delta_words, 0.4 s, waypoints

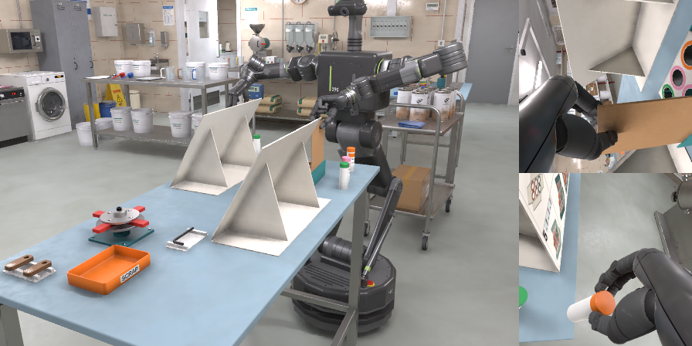R -89 338 1970, 0 100 0, -78 0 -63, 23, tips 16 28 124, 24 65 125, 6 66 125, -10 43 56, -22 42 51. L 206 319 1570, -36 60 -71, 93 13 -36, 0, tips 15 -39 124, 24 -50 126, 6 -52 125, -10 -43 56, -22 -41 51. Base. Camera 1380, 0 30 95, 100 1 0

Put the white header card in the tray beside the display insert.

R right 0 tipaway 0 close 14t501516495i499494498m500491496r500498501l500500500 L right 2 near 2 ccw 1 tipleft 1t504476490i497512495m500510495r500500500l501500501 B500500500
